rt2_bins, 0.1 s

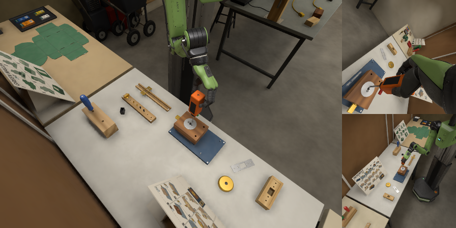R 491 -154 266, 21 -34 -92, 84 55 -1, 36, tips 15 19 124, 21 70 125, 4 70 125, -13 70 121. Base. Camera 867 -365 806, -53 13 -84, 24 97 1

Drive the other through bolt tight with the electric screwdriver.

0 127 128 127 128 128 128 199 128 128 128 128 128 128 128 128 128 128 128 128 128 128 128
